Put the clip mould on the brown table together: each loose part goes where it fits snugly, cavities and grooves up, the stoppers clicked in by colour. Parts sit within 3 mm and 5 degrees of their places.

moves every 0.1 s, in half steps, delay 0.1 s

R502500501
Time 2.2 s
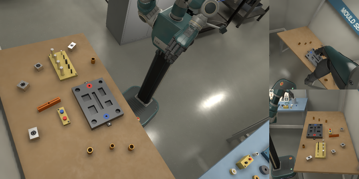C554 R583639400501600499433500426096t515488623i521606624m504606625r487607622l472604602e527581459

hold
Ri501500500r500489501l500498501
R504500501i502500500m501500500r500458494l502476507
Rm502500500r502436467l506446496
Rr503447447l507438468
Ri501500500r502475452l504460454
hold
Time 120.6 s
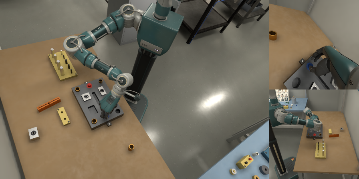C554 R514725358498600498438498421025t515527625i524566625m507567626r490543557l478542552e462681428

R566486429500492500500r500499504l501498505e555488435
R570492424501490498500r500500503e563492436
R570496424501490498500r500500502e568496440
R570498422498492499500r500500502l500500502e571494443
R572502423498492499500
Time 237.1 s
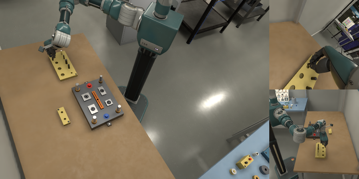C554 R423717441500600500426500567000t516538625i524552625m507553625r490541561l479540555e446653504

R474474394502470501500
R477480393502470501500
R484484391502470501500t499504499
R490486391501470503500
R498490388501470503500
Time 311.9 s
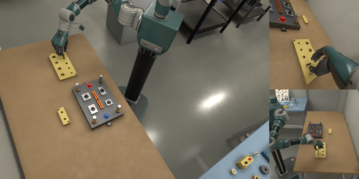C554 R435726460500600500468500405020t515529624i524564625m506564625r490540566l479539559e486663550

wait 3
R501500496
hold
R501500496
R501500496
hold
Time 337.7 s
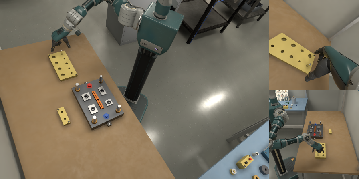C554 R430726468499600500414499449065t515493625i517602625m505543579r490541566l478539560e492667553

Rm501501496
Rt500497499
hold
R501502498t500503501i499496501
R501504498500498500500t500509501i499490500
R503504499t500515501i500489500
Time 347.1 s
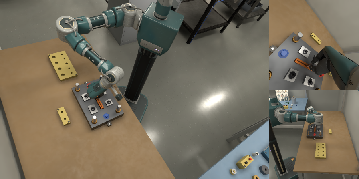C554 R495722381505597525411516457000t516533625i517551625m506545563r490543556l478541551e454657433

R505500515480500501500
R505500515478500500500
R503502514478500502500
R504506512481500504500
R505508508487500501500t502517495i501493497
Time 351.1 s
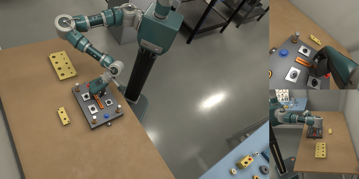C554 R496724384503600501411503455015t515525624i515568625m507543573r490541566l478539559e450660440

R538428519499500502500t500485500i500515500e508460479
R557426526499498504500t500483500i500517500
R566432529t500487500i500513500
R561446530501500503500t500492500e536400450
R550456526e540384456
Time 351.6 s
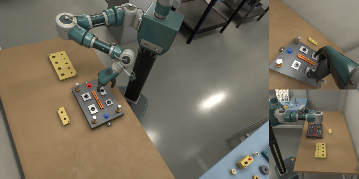C554 R508708389502600500411501454044t515507624i515588625m507544574r490541566l478539559e453653433

R534466517501502503500e532418473
R523482513e520462486
R511492506e508482497
R505496504500500500500
hold
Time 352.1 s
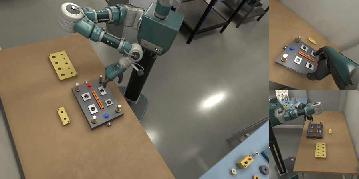C554 R514702393500600500411500454047t515504624i515589625m507544574r490541566l478539559e460634426

hold
hold
hold
hold
hold
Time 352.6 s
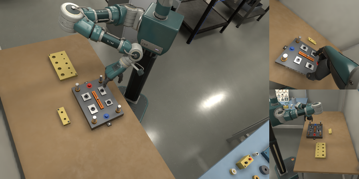C554 R514702393500600500411500454047t515504624i515589625m507544574r490541566l478539559e461634426

hold
hold
hold
hold
hold
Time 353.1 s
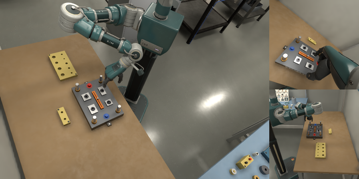C554 R514702393500600500411500454047t515504624i515589625m507544574r490541566l478539559e461634426

done
